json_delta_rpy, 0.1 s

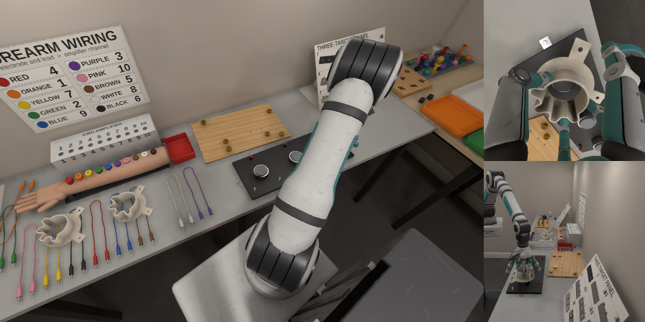R 307 -558 102, 0 2 -100, 4 100 2, 73, tips 0 -44 146, 90 -29 145, 26 36 146, -26 37 146, -90 -29 145. Base. Head -37 54. Camera -1 140 816, 47 -36 -81, -60 -80 0

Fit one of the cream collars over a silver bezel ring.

{"arm": {"position": {"x": -0.1, "y": -0.2, "z": -5.5}, "rotation": {"roll": -0.1, "pitch": -0.1, "yaw": 0.3}, "grip": 0.37}}
